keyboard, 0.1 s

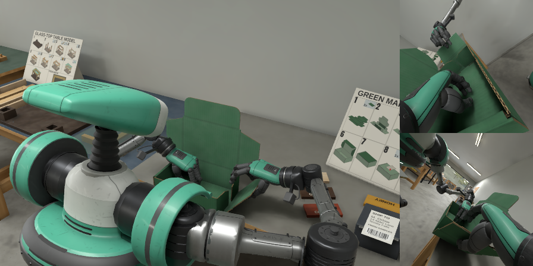R 113 724 980, -53 79 31, -69 -61 39, 50, tips 15 14 124, 24 79 125, 6 79 126, -10 40 66, -21 39 60. L -50 808 1099, 20 98 -6, -86 20 48, 10, tips 15 -35 124, 24 -60 125, 6 -60 125, -10 -40 66, -22 -39 60. Base. Camera 1629, -1 48 88, 100 2 0

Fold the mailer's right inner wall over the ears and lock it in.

R> a9 f3 w5 i2 j3 z9 thumb 0 -2 0 index 0 2 0 middle 0 2 0 L> z16
